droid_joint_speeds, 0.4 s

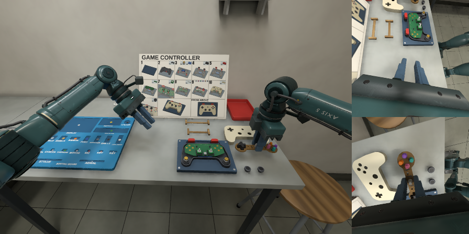R joints 77 51 -75 92 -98 96 -48, 499 -282 58, 0 0 -100, -100 4 0, 19. L joints 72 25 -56 60 102 -92 -74, 564 96 104, -17 -63 -76, -96 28 -2, 22. Torso joints 255. Base. Head 0 36. Camera 117 0 449, 81 0 -58, 0 -100 0

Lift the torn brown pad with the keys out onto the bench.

[-0.10, 0.06, -0.03, -0.01, -0.05, -0.12, -0.06, 0.87, 0.16, 0.18, -0.13, 0.14, -0.27, -0.22, -0.02, 0.71, 0.000, 0.000, 0.000, 0.000, 0.00, 0.00]
